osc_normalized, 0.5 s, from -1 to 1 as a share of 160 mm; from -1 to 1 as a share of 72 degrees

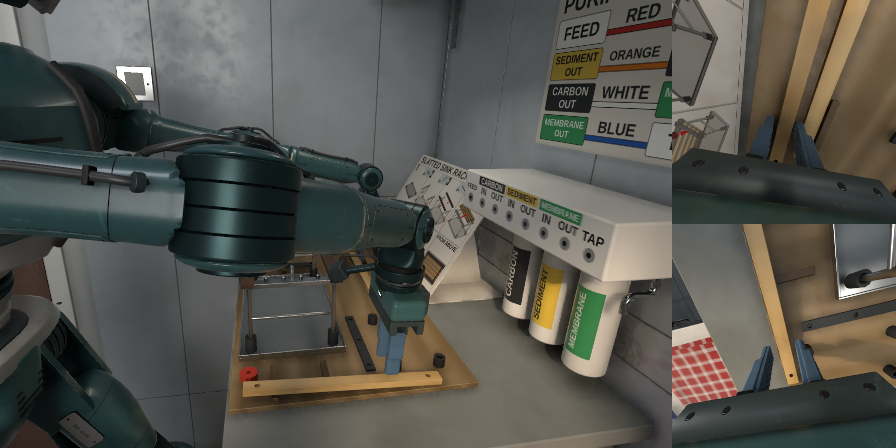R 538 -26 60, -4 0 -100, -7 100 0, 32. L 596 446 30, 5 0 -100, -100 -8 -5, 28. Base. Camera 398 -526 432, 11 95 -31, 99 -10 3

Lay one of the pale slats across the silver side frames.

[0.000, 0.000, 0.000, 0.000, 0.000, 0.000, 0.42, 0.006, -0.004, -0.069, 0.000, 0.000, 0.000, 0.49, 0.000, 0.000, 0.000]
